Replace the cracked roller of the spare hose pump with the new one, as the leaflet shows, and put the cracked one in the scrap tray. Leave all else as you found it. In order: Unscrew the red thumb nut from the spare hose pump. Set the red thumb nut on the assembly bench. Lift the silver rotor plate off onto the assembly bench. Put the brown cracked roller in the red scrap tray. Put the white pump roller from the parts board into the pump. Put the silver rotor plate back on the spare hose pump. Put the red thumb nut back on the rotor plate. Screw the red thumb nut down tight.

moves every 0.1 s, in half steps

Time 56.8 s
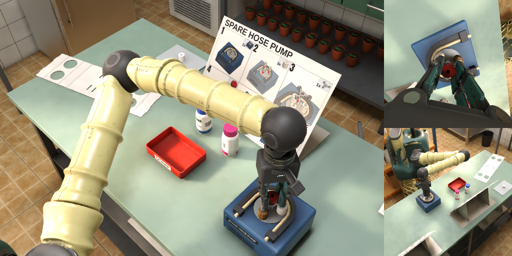C547 R536699379501600500402501482026e446663456

R498498500498406500500e473438484
R500498500498406500500e474438482
R500498500500406500500e474436480
R498498498500408500500
R498498498500408498500e474434472
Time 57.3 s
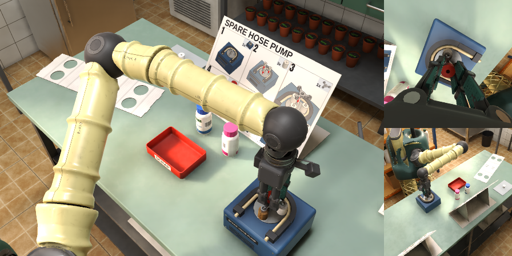C547 R536699379500600500450500413026e440645450

R498498500500406498500e476436472
R500498500498408498500
R500498500498408500500e477432462
R498498500500408500500e480434458
R500498500500406500500e480432454
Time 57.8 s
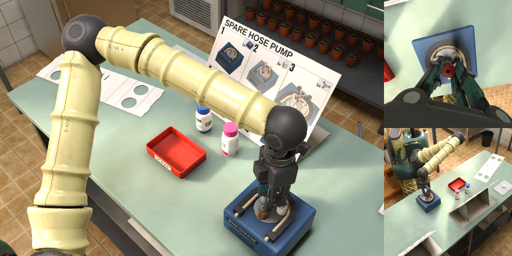C547 R536699379500600500525500403026e434627441

R500496498500406498500e482430449
R498498498500408498500
R498498500500408498500e483430439
R498498500500408500500e489434437
R498496500500408500500e490434433
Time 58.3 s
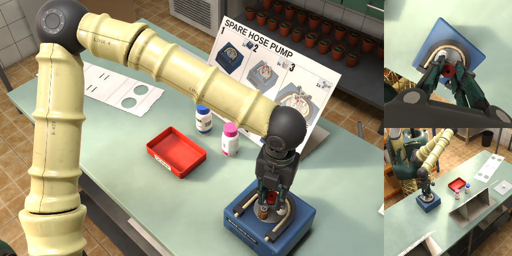C547 R536698379500600500594500465026e430608425

R500496500500408500500
R498498500500408500500e495436420
R498498498500406500500e497442420
R500498500500406498500
R500496500500408498500e502444409
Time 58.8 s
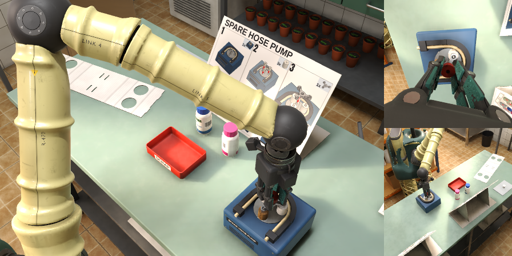C547 R536698379500600500587500549026e429591403

R498496498500408500500e506452409
R498500500500408500500
R500500498500414500500e514460406
R500496498500446500500
hold
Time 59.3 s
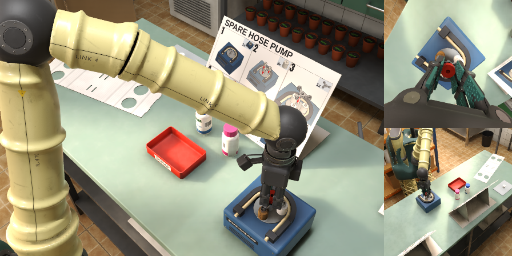C547 R536698379500600500530500595026e432580381

R498500500500498500500
hold
hold
R500498500
hold
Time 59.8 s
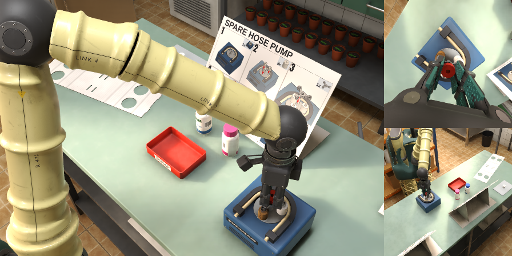C547 R536698379500600500529500596026e432580380

R500490500
R498482500
R496472500
R492468503500502500500e476500504
R489472513500510500500
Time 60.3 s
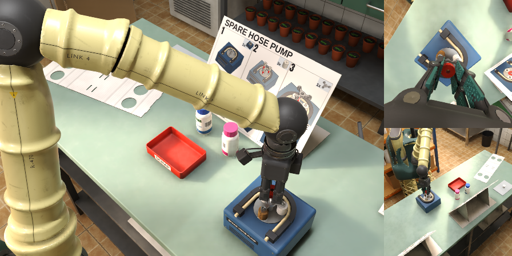C547 R536692380500600500531499595026e429580380

R486480523500518500500
R481490532500524500500
R477498538500528500500e468520551
R470500547500530500500
R466500553500530500500e459526558
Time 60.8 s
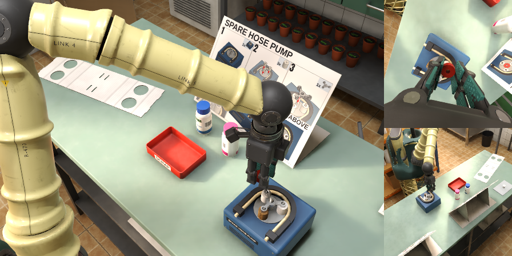C547 R530690390501600500553500585026e420584391

R466498553500530500500
R468500553500530502500
R468506553502530502500e462530549
R468516553502530500500
R468526553500530500500
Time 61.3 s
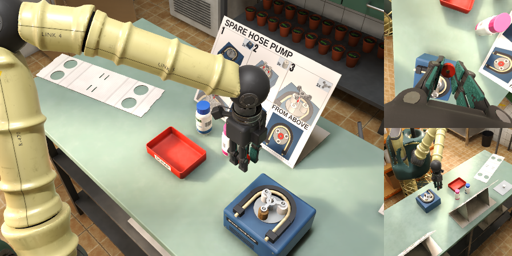C547 R521693404501600500575500567026e409592405

R470534553500530500500e472538553
R476544546502530500500
R479548538502530500500e484538548
R482548526502530500500
R487550517500530500500
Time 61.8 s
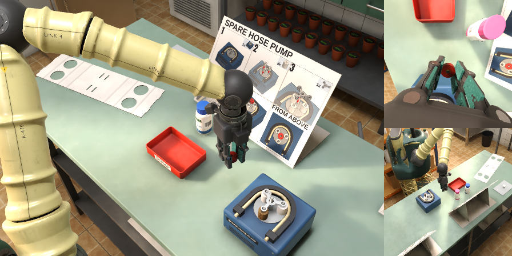C547 R515705415501600500590499543026e403602418

R491552511500530500500e501536540
R493556507500530500500
R492556505500530500500e507534538
R496552502502530500500
R500546500502530500500e511534531
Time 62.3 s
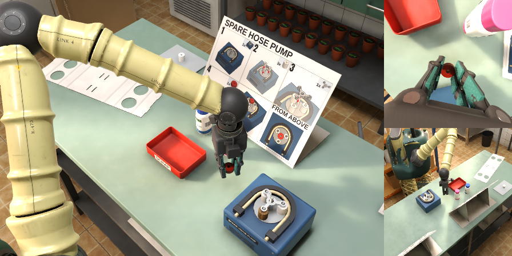C547 R514720416500600500599500516026e404611428

R500542500500530500500
R498536500500524500500
R500532500500516500500
R500526498500508500500e509514515
R498522500
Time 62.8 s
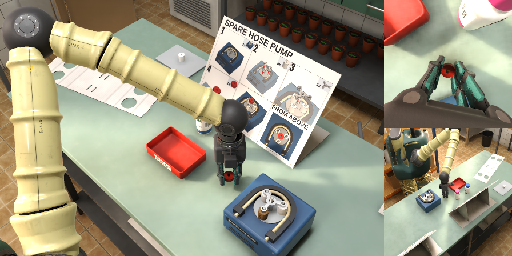C547 R514729416500600500600500500026e407618434

hold
hold
hold
R500500500
hold
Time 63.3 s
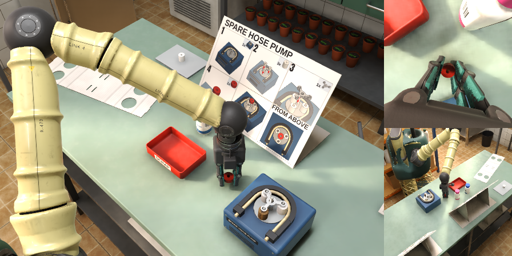C547 R514730416500600500600500500026e407618435

hold
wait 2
R500502500
R500506500
R498508500
R498508498
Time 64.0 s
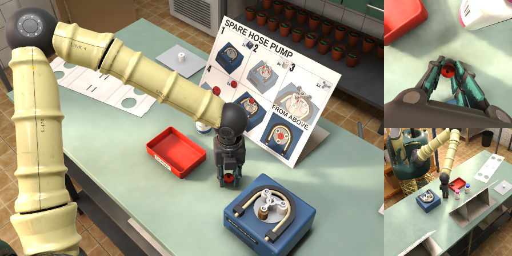C547 R514731416500600500600500500026e408619435

R498508498
R498508500
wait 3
R500502500
R500500500500500500518
hold
